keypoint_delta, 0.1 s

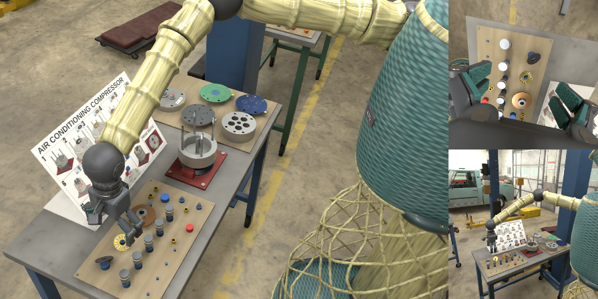R -217 846 579, -2 100 -1, -86 -1 51, 112. Camera 991, 5 69 72, 100 -7 0

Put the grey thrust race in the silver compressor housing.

R500500499502498499503501501
